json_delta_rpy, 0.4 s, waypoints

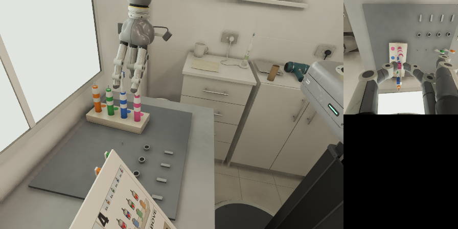R 630 -142 238, 1 6 -100, 6 100 6, 8, tips 0 -18 175, 30 103 174, 0 14 177, -30 94 176. Base. Camera 429 451 523, 9 -81 -58, -98 -18 10

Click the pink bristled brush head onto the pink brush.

{"arm": {"position": {"x": 0.0, "y": -0.1, "z": -9.3}, "rotation": {"roll": 0.0, "pitch": 0.2, "yaw": 0.0}, "grip": 0.00, "thumb": {"thumb_x": 0.0, "thumb_y": 17.9, "thumb_z": -8.3}, "index": {"index_x": 0.0, "index_y": 5.0, "index_z": -3.4}, "middle": {"middle_x": 0.0, "middle_y": -29.2, "middle_z": -15.0}, "ring": {"ring_x": 0.0, "ring_y": 0.1, "ring_z": -0.1}}}
